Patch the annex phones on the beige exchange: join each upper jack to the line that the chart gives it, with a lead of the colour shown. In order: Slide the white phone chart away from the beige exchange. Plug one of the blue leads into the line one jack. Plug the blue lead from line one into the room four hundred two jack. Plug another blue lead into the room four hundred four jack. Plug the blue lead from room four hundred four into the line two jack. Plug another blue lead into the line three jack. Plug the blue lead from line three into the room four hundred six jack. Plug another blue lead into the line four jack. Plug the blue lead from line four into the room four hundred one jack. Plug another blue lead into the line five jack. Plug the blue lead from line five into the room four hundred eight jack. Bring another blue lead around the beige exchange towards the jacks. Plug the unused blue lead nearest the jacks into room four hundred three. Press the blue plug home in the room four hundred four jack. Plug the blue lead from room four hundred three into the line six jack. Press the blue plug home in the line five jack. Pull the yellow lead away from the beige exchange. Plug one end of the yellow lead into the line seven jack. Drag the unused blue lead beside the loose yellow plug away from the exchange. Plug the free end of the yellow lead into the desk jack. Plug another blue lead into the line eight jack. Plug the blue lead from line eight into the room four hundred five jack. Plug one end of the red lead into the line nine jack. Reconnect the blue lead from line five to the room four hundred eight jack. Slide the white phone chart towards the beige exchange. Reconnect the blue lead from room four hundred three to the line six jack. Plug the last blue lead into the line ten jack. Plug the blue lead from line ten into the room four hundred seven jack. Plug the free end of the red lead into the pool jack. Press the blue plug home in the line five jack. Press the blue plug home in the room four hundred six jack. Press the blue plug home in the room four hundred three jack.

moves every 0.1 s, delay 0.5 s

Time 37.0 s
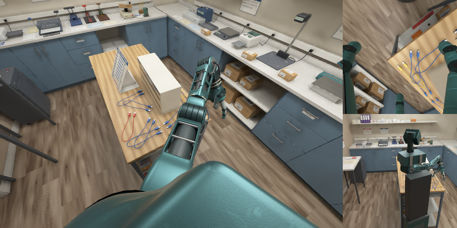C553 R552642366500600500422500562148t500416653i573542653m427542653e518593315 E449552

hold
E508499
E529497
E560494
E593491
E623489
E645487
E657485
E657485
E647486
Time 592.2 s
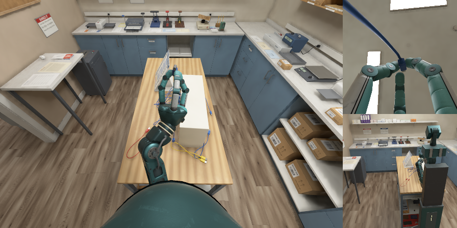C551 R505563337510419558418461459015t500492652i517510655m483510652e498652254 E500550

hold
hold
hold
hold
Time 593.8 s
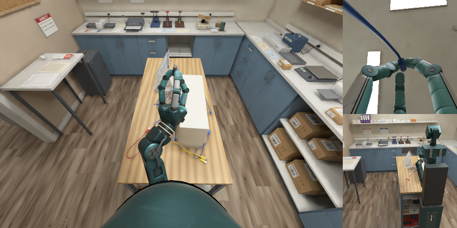C551 R505563337510419558418461459015t500492652i517510655m483510652e498652254 E500550

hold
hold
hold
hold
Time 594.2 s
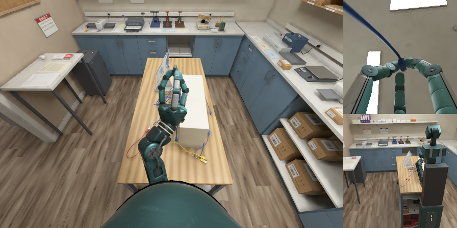C551 R505563337510419558418461459015t500492652i517510655m483510652e498652254 E500550

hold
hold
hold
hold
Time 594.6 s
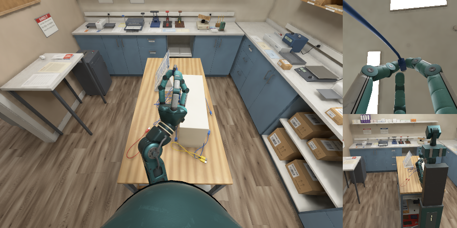C551 R505563337510419558418461459015t500492652i517510655m483510652e498652254 E500550

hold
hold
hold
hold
R496501499
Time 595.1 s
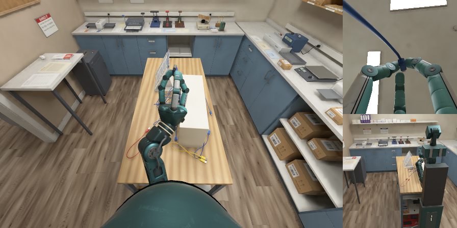C551 R505563337510419558418461459015t500492652i517510655m483510652e498652254 E500550

R492503498499500500500
R487506496498500499500
R484507494498499499500
R483509492498499499500
R483509490499499499500
R484509490499499499500
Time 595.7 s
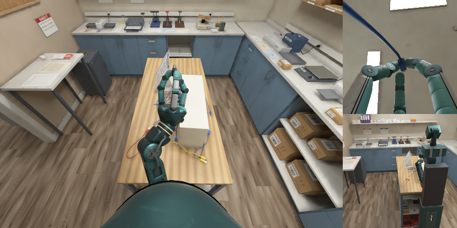C551 R504563336510419558418461459015t500492652i517510655m483510652e498652254 E500550

R484509489499498500500
R485509488499498500500
R486509488499498500500
R487510487499498501500
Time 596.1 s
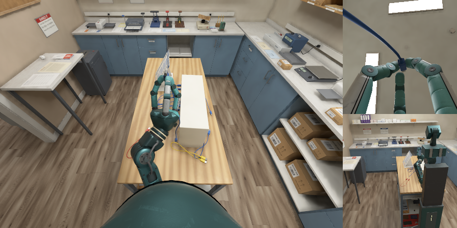C551 R497567334508421561418460460015t500492652i517510655m483510652e498652251 E500550

R487511486499498502500
R488511486499498502500
R490512486499498502500
R492512486499497502500
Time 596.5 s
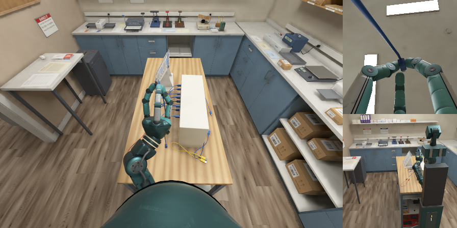C551 R491570329507422563418460459015t500492652i517510655m483510652e500653246 E500550

R493513487499497502500
R494514487499498502500
R495516489498498502500
R495517489498498502500
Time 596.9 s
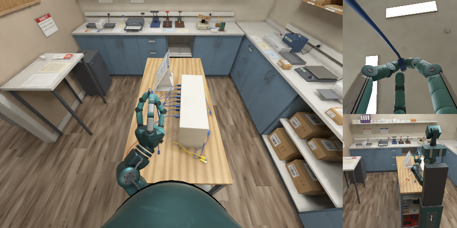C551 R486575323507424564421457457015t500492652i517510655m483510652e503653241 E500550

R495517490498498502500
R496513492498499501500
R498508495
hold
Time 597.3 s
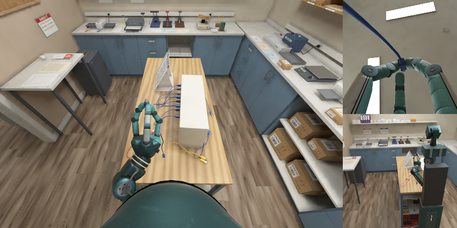C551 R483581317507425566423453455015t500492652i517510655m483510652e508652237 E500550

R500501500
hold
hold
hold
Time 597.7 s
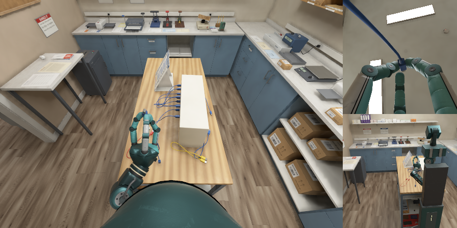C551 R481587314507428569426450455015t500492652i517510655m483510652e513652235 E500550

hold
hold
hold
hold
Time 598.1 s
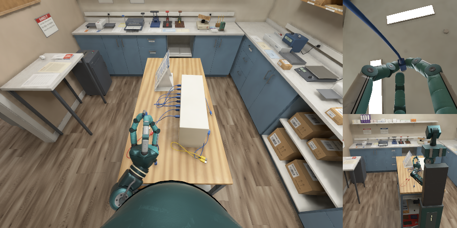C551 R481588314507428569425450455015t500492652i517510655m483510652e513652235 E500550

R499506497499499501500
R498512496
R496519499500498504500
R496522504501499507500
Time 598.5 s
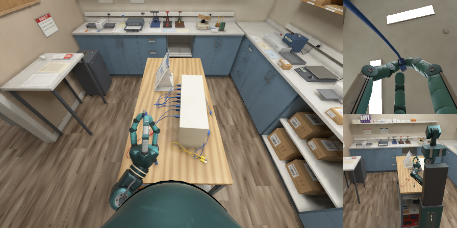C551 R481588314507427569425451455015t500492652i517510655m483510652e513652235 E500550

R497522513500499509500
R498518521499500510500
R500516524499500511500
R501516523499500511500
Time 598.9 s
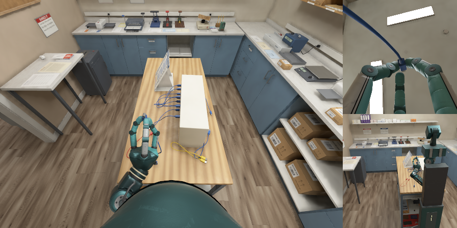C551 R481591313507428569426449455015t500492652i517510655m483510652e515651234 E500550

R502518523499500512500
R502518524500500513500
R502518524500500514500
R502518523500499514500
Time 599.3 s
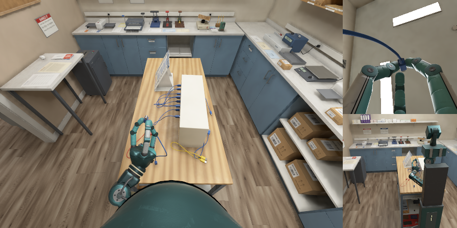C551 R480599319516430569434440454015t500492652i517510655m483510652e512652236 E500550

R503519522500499514500
R504519522500499514500
R505519522500500515500
R506519522501500516500
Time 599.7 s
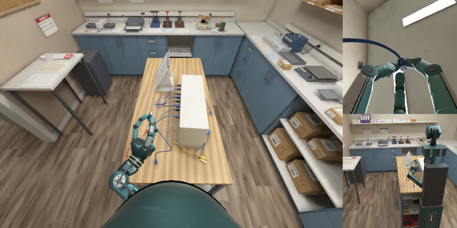C551 R481607328528433569446429454015t500492652i517510655m483510652e504653240 E500550

R506520521501500516500
R506520521501500516500
R506520521500500516500
R507519521501499517500
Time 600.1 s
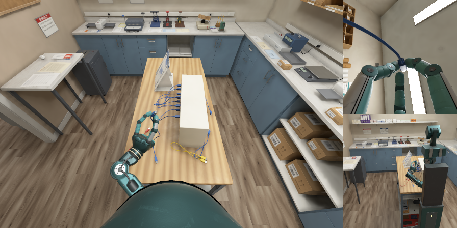C551 R482615338541440569462420453015t500492652i516510655m483510652e499653245 E500550

R507519519501499517500
R507520517501500517500
R508521516500500516500
R508523516500500516500
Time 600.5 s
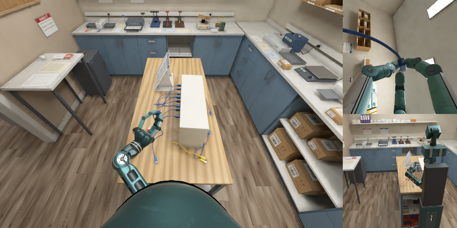C551 R485624347554450568481414452015t500492652i516510655m483510652e494652250 E500550

R508523515500500516500
R508522515501500516500
R509522516501501516500
R508522516501501517500
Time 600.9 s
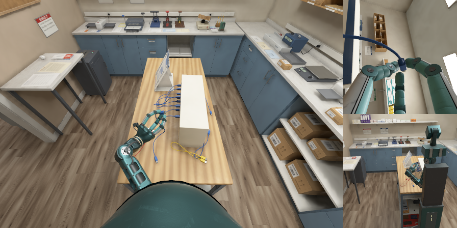C551 R488632354564463567502413451015t500492652i516510655m483510652e491651255 E500550

R507522514501500517500
R507521513501500516500
R505516510501500512500
R503510506501500508500
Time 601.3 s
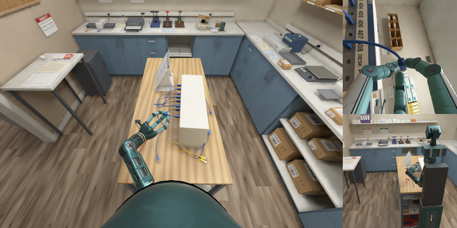C551 R492642361571478566521416450015t500492652i516510655m483510652e491650259 E500550

R501505502
hold
R500501500
hold
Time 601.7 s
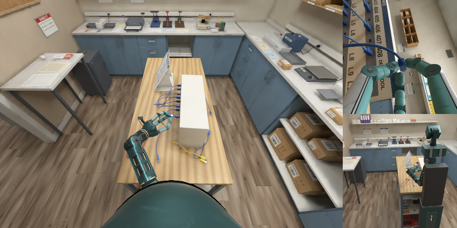C551 R495651367576494565539424448015t500492652i516510655m483510652e490649263 E500550

hold
R500499500500500501500
hold
hold
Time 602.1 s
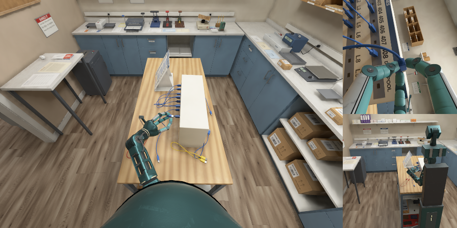C551 R495653368576497565543426448015t500492652i516510655m483510652e491649263 E500550

hold
hold
hold
R500501500
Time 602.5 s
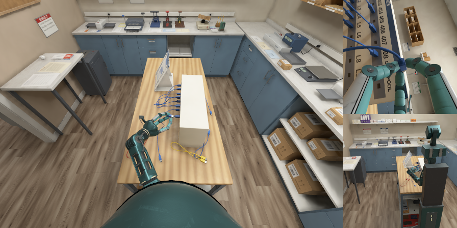C551 R495653368576498565543426448015t500492652i516510655m483510652e491649263 E500550

R500504500e500504500
R500510500e500510500
R500517500e500517500
R500523500e500521499
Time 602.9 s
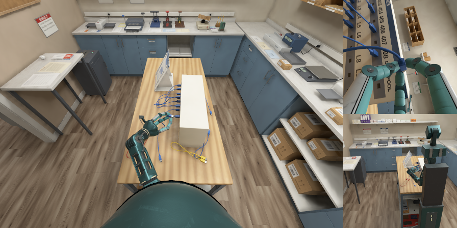C551 R495653368576498565543426448015t500492652i516510655m483510652e491649263 E500550

R500528500e501523499
R500527500e500523499
R500523500e500522500
R500521500e500522500
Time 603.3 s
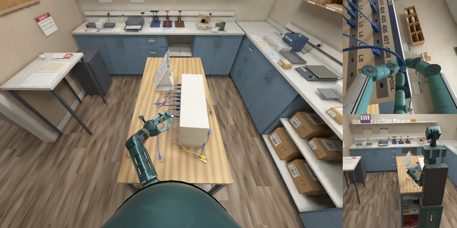C551 R495654368576498565543426448015t500492652i516510655m483510652e491648263 E500550

R500521500e500522500
R500521500e500522500
R500521500e500522500
R500522500e500522500
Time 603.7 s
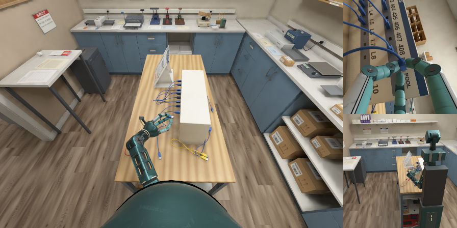C551 R495656368576498565543426448015t500492652i516510655m483510652e491648263 E500550

R500522500e500522500
R500522500e500522500
R500521500e500522500
R500519500e500522500
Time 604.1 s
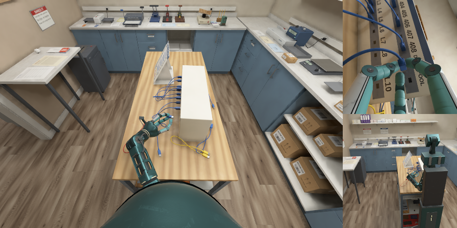C551 R495655368576498565543426448015t500492652i516510655m483510652e491648263 E500550

R500514500e500521500
R500508500
hold
hold
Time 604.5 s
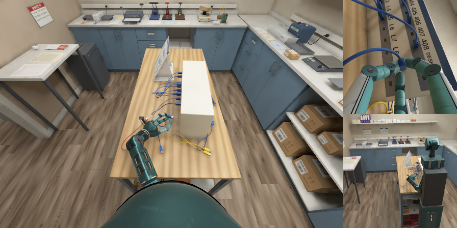C551 R495655368576498565543426448015t500492652i516510655m483510652e491648263 E500550

hold
hold
Rt500500501m505497500
Rt500500502
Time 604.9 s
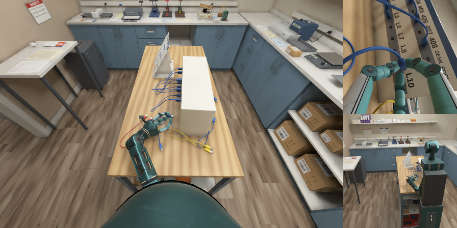C551 R495654368576498565543426448015t500492652i516510655m483510652e491649263 E500550

hold
Rt500505499
Rt500510496
Rt500513493
hold
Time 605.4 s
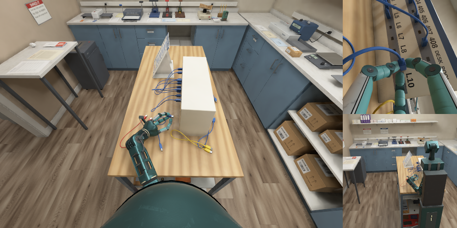C551 R495654368576498565543426448014t500491652i516509655m484509653e491649263 E500550

hold
hold
hold
R502501504501499499500
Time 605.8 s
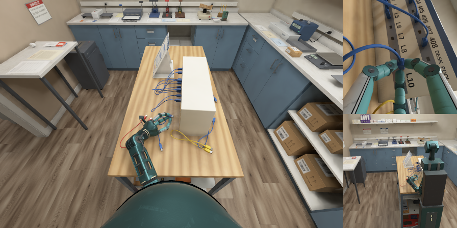C551 R495654368576498565543426448012t500488655i515508655m488507652e491649263 E500550

R504502508502498499500
R506503513503496499500
R507504517504495499500
R508505519504495499500
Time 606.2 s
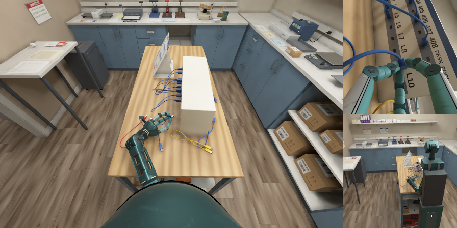C551 R495654368576498565543426448011t500493652i517510656m488507652e491649263 E500550

R507504519503496499500
R506503520503497499500
R506503521502497499500
R506504521
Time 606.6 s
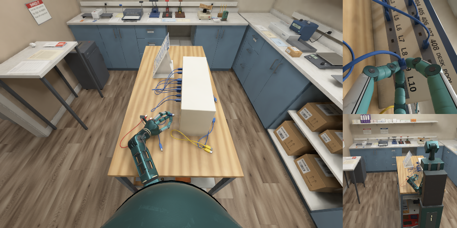C551 R497655371574495567544427447011t500493652i517510656m488507652e491649264 E500550

R506503521501499500500
R504502520
R504502520500499500500
R504503520
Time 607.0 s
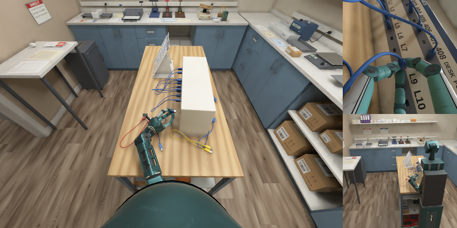C551 R499656379570491571546429446011t500493652i517510656m488507652e492648268 E500550

R505503520
R505502520
R504502521
R504502521
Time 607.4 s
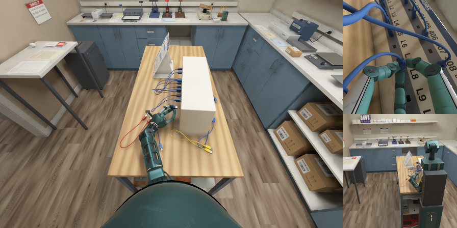C551 R501657388569489572546430445011t500493652i517510656m488507652e491645275 E500550

R505502520
R505502515
R504501509
R502501504
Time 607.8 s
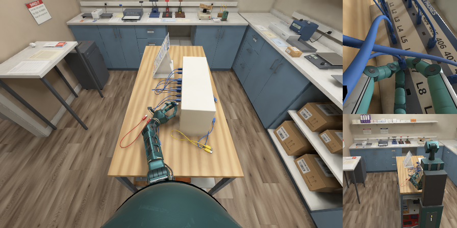C551 R503658396568489572546430446011t500493652i517510656m488507652e490641283 E500550

hold
hold
hold
R501501500
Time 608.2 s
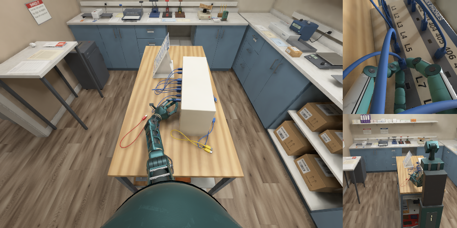C551 R505659404568489572546430446011t500493652i517510656m488507652e490636291 E500550

R502501500
R503501500
R503501499
hold
hold
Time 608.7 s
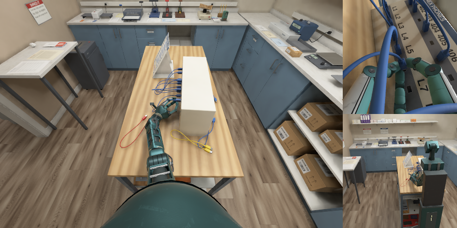C551 R505659406568490573547430446011t500493652i517510656m488507652e490635293 E500550

hold
R502501500
hold
R503500499
